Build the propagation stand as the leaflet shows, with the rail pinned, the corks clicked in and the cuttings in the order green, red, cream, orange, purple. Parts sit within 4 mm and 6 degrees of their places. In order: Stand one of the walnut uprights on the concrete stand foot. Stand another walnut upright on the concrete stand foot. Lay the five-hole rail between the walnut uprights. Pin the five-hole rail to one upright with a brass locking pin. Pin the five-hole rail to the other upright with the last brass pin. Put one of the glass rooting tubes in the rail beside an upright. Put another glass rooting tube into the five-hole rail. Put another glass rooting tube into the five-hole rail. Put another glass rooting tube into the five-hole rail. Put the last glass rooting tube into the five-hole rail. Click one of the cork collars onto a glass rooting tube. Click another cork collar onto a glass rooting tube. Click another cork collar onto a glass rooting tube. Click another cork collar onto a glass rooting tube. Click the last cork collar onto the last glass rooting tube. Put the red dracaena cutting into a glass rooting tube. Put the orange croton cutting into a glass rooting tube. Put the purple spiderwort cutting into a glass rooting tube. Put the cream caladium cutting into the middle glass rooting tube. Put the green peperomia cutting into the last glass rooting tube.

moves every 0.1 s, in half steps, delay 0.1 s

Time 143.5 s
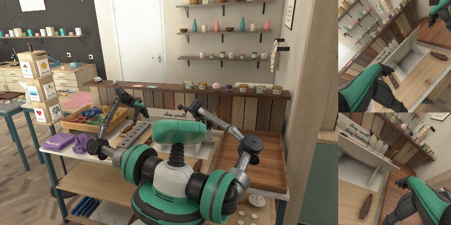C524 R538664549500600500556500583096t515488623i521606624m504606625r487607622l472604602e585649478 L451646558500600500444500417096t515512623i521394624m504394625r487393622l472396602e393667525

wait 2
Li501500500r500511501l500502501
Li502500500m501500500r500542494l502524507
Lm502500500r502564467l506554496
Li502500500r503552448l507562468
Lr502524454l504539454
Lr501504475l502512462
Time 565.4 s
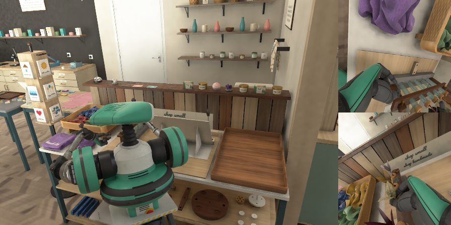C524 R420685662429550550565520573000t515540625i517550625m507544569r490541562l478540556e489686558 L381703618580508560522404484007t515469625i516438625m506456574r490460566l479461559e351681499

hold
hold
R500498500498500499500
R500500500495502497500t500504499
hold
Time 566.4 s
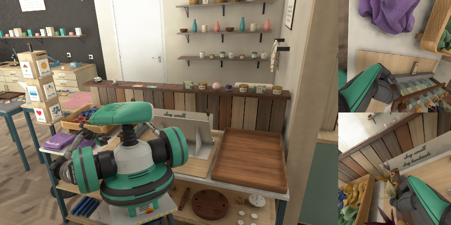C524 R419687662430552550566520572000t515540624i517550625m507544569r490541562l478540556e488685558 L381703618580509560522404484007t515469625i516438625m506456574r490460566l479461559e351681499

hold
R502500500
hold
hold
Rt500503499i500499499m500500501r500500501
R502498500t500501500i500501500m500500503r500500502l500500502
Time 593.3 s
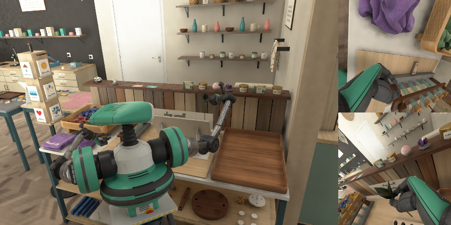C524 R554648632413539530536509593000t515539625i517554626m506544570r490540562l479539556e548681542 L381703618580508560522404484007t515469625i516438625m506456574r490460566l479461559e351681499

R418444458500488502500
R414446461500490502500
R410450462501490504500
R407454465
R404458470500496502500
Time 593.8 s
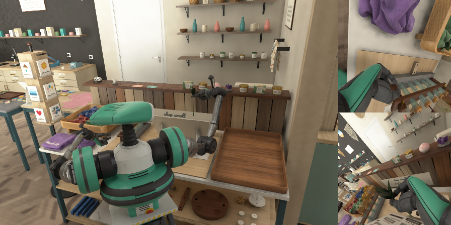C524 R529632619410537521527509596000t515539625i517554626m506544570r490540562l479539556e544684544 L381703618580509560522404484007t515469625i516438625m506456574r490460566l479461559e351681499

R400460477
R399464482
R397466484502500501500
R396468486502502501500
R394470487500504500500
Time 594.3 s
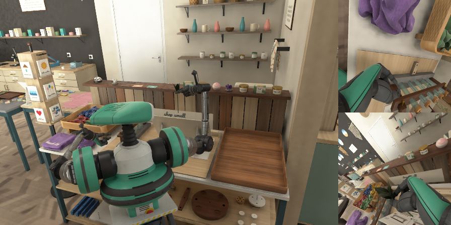C524 R504623613410537521526509596000t515539625i517554626m506544570r490540562l479539556e541683547 L381703618580509560522404484007t515469625i516438625m506456574r490460566l479461559e351681499

R392472487500506500500
R393476491502508501500
R394480497502510501500
R391484502500510500500
R390488504500512500500
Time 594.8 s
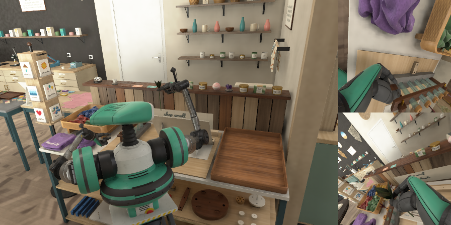C524 R475616611411537528533508594000t515540625i517553626m506544570r490540562l479539556e535676554 L381703618580508560522404484007t515469625i516438625m506456574r490460566l479461559e351681499

R390492506500514500500
R393496510502516500500
R395498516502516500500
R396500519500518498500
R397508523500520498500
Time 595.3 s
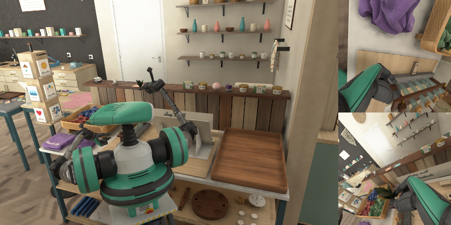C524 R442615614417538541547507588000t515540625i517553626m506544570r490540562l479539556e513666564 L381703618580509560522404484007t515469625i516438625m506456574r490460566l479461559e351681499

R398516529502520500500
R402528536500520500500
R410538543500520498500e433484502
R427556547500514498500
R447570546500508500500
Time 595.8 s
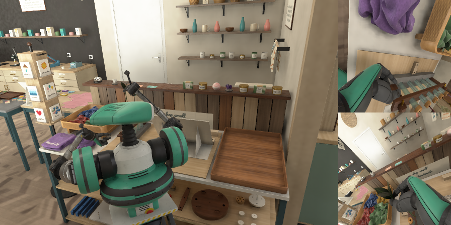C524 R416622624427540555562506578000t515540625i517553626m506544570r490540562l479539556e494662566 L381703618580508560522404484007t515469625i516438625m506456574r490460566l479461559e351681499

R470574538
R489570530
R498566519
R501562512e519532493
R501556504e519528493
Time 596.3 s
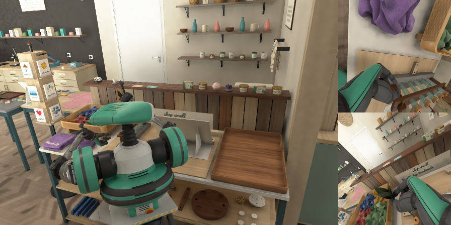C524 R410641632428540556564506577000t515540624i517553626m506544570r490540562l479539556e494672564 L381703618580509560522404484007t515469625i516438625m506456574r490460566l479461559e351681499

R500546500e515524494
R500528498
hold
hold
hold
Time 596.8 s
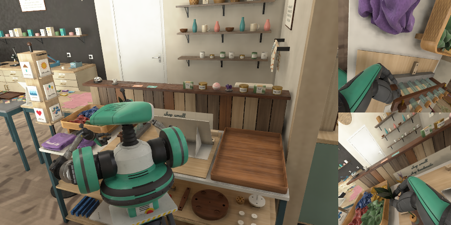C524 R410649632428540557564507577000t515540624i517553626m506544570r490540562l479539556e496675563 L381703618580508560522404484007t515469625i516438625m506456574r490460566l479461559e351681499

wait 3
R502498500
hold
hold
R500500498
hold
R500502498505500505500
R500506498510500508500
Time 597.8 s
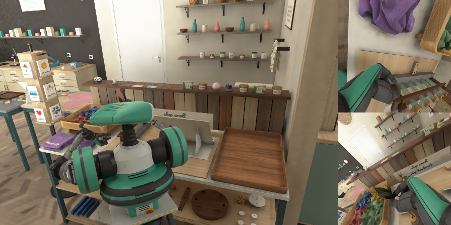C524 R410649632427538557564506577000t515540624i517553626m506544570r490540562l479539556e496676563 L381703618580508560522404484007t515469625i516438625m506456574r490460566l479461559e351681499

R500508500510500508500
R500510500508500508500
R500510498
R501510498
hold
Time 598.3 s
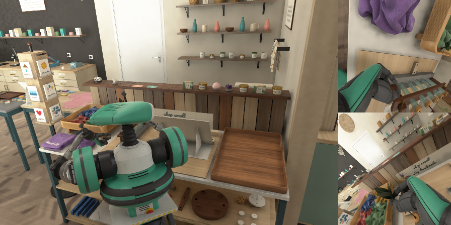C524 R410651632425531559563505577000t515540624i517553626m506544570r490540562l479539556e498680562 L381703618580508560522404484007t515469625i516438625m506456574r490460566l479461559e351681499

R500502500
hold
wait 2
R498500499
R496500499501500498500
R498502499
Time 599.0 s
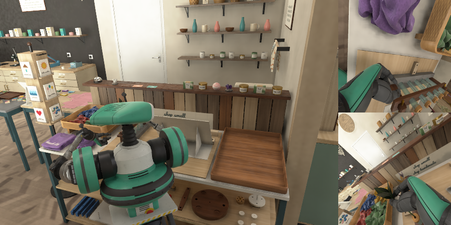C524 R409652632425531559563505577000t515540624i517553626m506544570r490540562l479539556e498680561 L381703618580508560522404484007t515469625i516438625m506456574r490460566l479461559e351681499

R500504498502500500500
R500506498
R500508500
R500512500
R500514500
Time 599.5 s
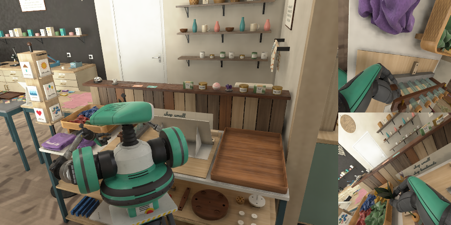C524 R409654632426531559563504577000t515540624i517553626m506544570r490540562l479539556e499681561 L381703618580508560522404484007t515469625i516438625m506456574r490460566l479461559e351681499

R500512500
R502510500
R501506498
hold
R500500500
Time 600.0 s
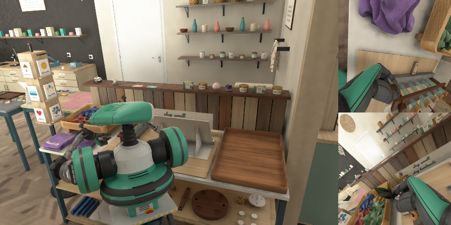C524 R409657632426531559563504577000t515540624i517553626m506544570r490540562l479539556e499682560 L381703618580508560522404484007t515469625i516438625m506456574r490460566l479461559e351681499

R500500500
R500502500
R498516500
R497532503498500500500e505508497
R499544502e509512494
R500546502e510518491
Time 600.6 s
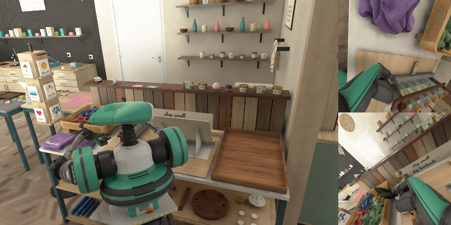C524 R408662632426531559563505577000t515540624i517553626m506544570r490540562l479539556e500684559 L381703618580508560522404484007t515469625i516438625m506456574r490460566l479461559e351681499

R500550500e510522489
R502552500e512522489
R502552500e511520487
R502550500e509520487
R500550498e507518488
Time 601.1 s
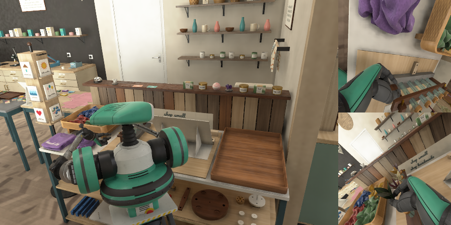C524 R409676632426531559563505577000t515540624i517553626m506544570r490540562l479539556e503690556 L381703618580509560522404484007t515469625i516438625m506456574r490460566l479461559e351681499

R500546498
R500526498
hold
hold
R500498500
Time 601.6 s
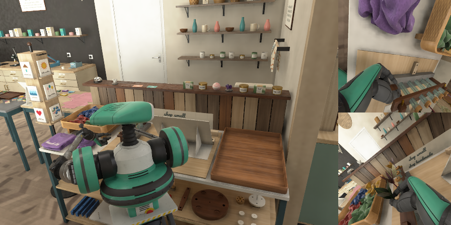C524 R409684632426531559563505577000t515540624i517553626m506544570r490540562l479539556e504692555 L381703618580508560522404484007t515469625i516438625m506456574r490460566l479461559e351681499

hold
hold
R502502500
R502504500
R500506500
R500508500
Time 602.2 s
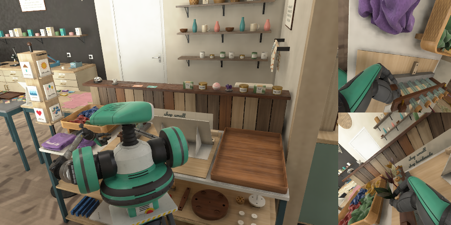C524 R409684632426531559563505577000t515540624i517553626m506544570r490540562l479539556e504692555 L381703618580508560522404484007t515469625i516438625m506456574r490460566l479461559e351681499

R502508500
R502506500
R500504500
hold
hold
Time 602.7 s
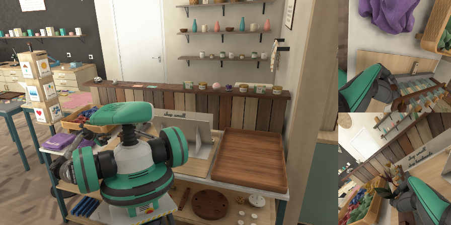C524 R409686632426531559563505577000t515540624i517553626m506544570r490540562l479539556e504693554 L381703618580508560522404484007t515469625i516438625m506456574r490460566l479461559e351681499

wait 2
R500502498
R498504499
Rr500501499l500501499
R500500500t500503499
hold
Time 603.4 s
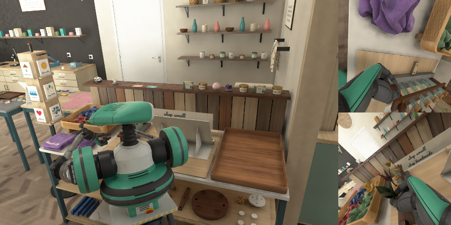C524 R409687632426531559563505577000t515541624i517552625m506544570r490541561l479540556e504693554 L381703618580508560522404484007t515469625i516438625m506456574r490460566l479461559e351681499

Ri500497499
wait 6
Rt500501499i500499499r500500501l500499501
Rt500497500i500503500m500499502r500500502l500499502
Rt500493500i499508500m500500502r500500503l500498503
Rt500492500i499508500m500500502
Rm500500502r500500502l500500502
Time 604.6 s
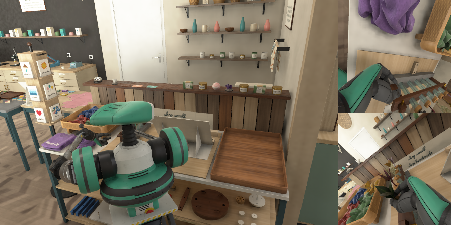C524 R409687632426531559563505577000t515537624i516557625m506544571r490541564l478539558e504693554 L381703618580508560522404484007t515469625i516438625m506456574r490460566l479461559e351681499

Rm500500502r500500502
Rm500500502
R501500498
R506500492l501500500
R511498487
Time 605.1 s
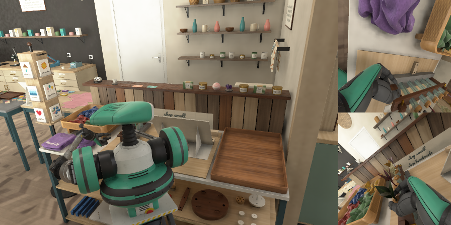C524 R409687632426531559563505577005t515532624i516561625m506544574r490541566l478539559e504693554 L381703618580508560522404484007t515469625i516438625m506456574r490460566l479461559e351681499

R515496484
R517496484r500499500
R514498488
R507498494
R503498497
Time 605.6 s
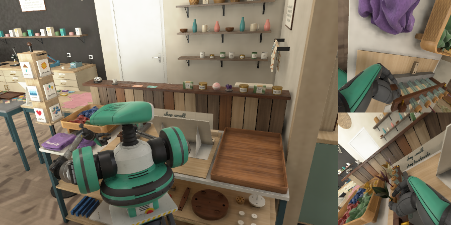C524 R413686628426531559563505577005t515532624i516561625m506544574r490540566l479539559e508695553 L381703618580508560522404484007t515469625i516438625m506456574r490460566l479461559e351681499

hold
hold
R500498502
Rt500504500i500497500
R500496502
R501496504i500497500
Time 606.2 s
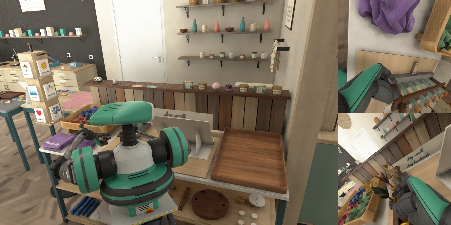C524 R413686629426531559563505577003t515534624i516560625m506544574r490540566l479539559e508695553 L381703618580508560522404484007t515469625i516438625m506456574r490460566l479461559e351681499

Rt500503500i501496500
Rt500503500
Ri501496500
Rt500503500i500496500
Rt500503500i500496500
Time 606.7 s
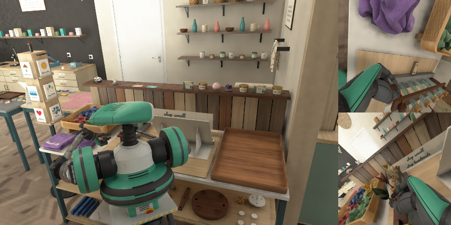C524 R413686629426531559563505577000t515538624i517555625m506544574r490540566l479539559e508694553 L381703618580508560522404484007t515469625i516438625m506456574r490460566l479461559e351681499

Rt500503500
Rt499504500
R498500500t500502499i501497499
R497500503t500506498i501492498m500500498r500501498l500500499
R497500505t501511496i502488496m500500497r500500497l500500497
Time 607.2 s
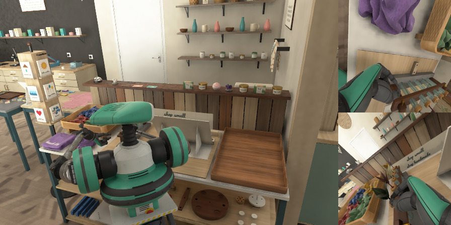C524 R413686629426531559563505577000t515540624i517552626m506544574r490540566l479539559e508695553 L381703618580508560522404484007t515469625i516438625m506456574r490460566l479461559e351681499

R497500505i502488495m500500497r500500497l501500497
R497498505i502488495m500500497r500500497
R497498505m500500497r500500497l501501498
R497500505i502489496m500500497r500500497l500500498
Rm500500497r500500497l500500498
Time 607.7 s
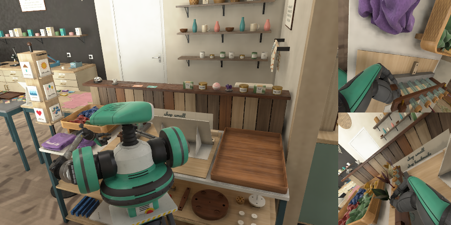C524 R412686631426531559563505577000t515541624i517551625m506544569r490540561l479540555e507694553 L381703618580508560522404484007t515469625i516438625m506456574r490460566l479461559e351681499

R498500500m500500497r500500497l500500498
Rm500500497l500501498
Rm500500497r500501498l500501498
Rm500500497
Rm500501498l500501499
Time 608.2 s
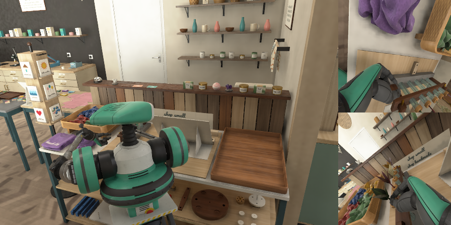C524 R411686631426531559563505577000t515541624i517551625m506544564r491541558l479540552e506694553 L381703618580508560522404484007t515469625i516438625m506456574r490460566l479461559e351681499

R502500501r499501499l500501499
Rm500501499
R502498501r499501499l500501499
R502498501r500501499
R502498501r500502499
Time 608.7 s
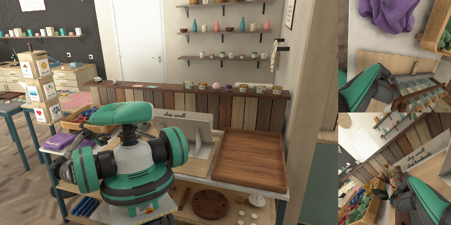C524 R412686632426531559563505577000t515541624i517551625m506545563r490542556l478542551e507694553 L381703618580508560522404484007t515469625i516438625m506456574r490460566l479461559e351681499

R502500501
hold
hold
R500498500
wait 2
R501500498
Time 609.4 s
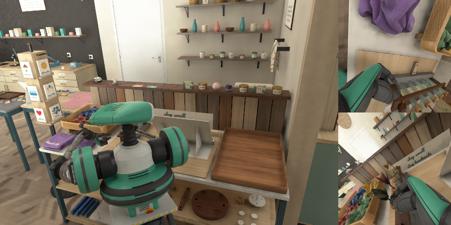C524 R412686632426531559563505577000t515541624i517551625m506545562r490543556l478542551e507694553 L381703618580508560522404484007t515469625i516438625m506456574r490460566l479461559e351681499

R503500495
R503498495
R502498493
R505498488e511496502
R511498485
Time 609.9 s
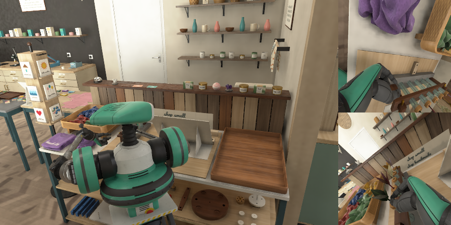C524 R413686631426531559563505577000t515541624i517551625m506545562r490543556l478542551e508694553 L381703618580508560522404484007t515469625i516438625m506456574r490460566l479461559e351681499

R514496482
R515494478
R516490471
R516486465
R515484461
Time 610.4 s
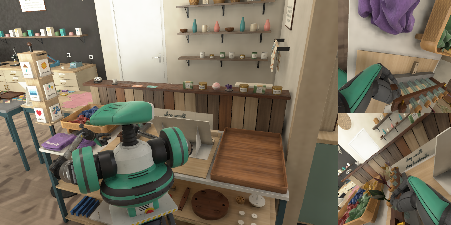C524 R417685624426531559563505577000t515541624i517551625m506545562r490543556l478542551e513695552 L381703618580508560522404484007t515469625i516438625m506456574r490460566l479461559e351681499

R516482463e520498497
R509490477
R502496493
hold
hold
R502488483t501508497i501492497m500499501r500500501l500500501 L492484485
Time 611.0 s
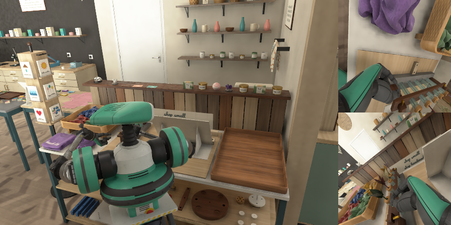C524 R419682618426531559563505577000t515541624i517551625m506545562r490543556l478542551e516695551 L381703618580508560522404484007t515469625i516438625m506456574r490460566l479461559e351681499

R506476466t501494500i499507500m500499505r500499502l501498502 L483470473
R507470455t500479501i498522501m500498510r500499505l501497507 L477460464
R507468453t500474501i498524501m500500508r500498505l501498507 L474456461
R509466453t500479500i499523500m500500505r500499504l500499506e503492503 L476454461
R509466453m500500502e503492505 L478456462
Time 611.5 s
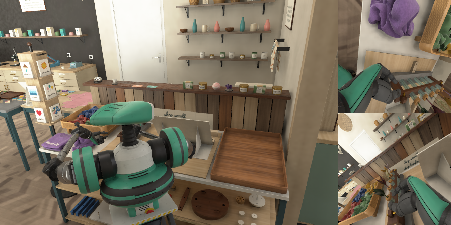C524 R421675608426531559563505577022t515521625i515571626m506544572r490541561l479539557e517695551 L376694609580509560522404484007t515469625i516438625m506456574r490460566l479461559e343678491

R510470456i500505499m500500502r500500502e501494504 L479460466
R507476463m500500502r500500502 L481466472
R505484478r500500502 L489478482
Rr500500502 L497492495
R500500500
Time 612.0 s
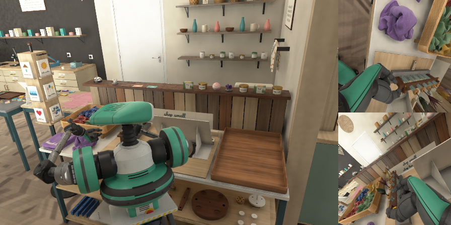C524 R424669599426531559563505577032t515514624i515579625m506544574r490541564l478539559e517694552 L372686602580509560522404484007t515469625i516438625m506456574r490460566l479461559e339676486

Rr500499501
Rr500499501
hold
hold
hold
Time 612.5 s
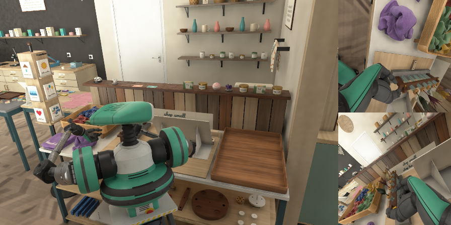C524 R424669599426531559563505577032t515514624i515579625m506544574r490540566l478539559e517694552 L372686602580508560522404484007t515469625i516438625m506456574r490460566l479461559e339676486

hold
hold
hold
hold
hold
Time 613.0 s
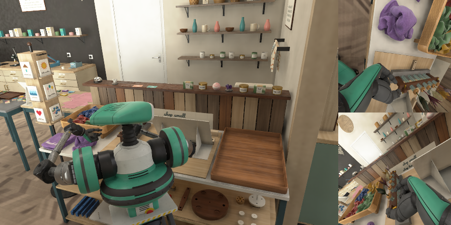C524 R424669599426531559563505577032t515514624i515579625m506544574r490540566l478539559e517694552 L372686602580508560522404484007t515469625i516438625m506456574r490460566l479461559e339676486

done
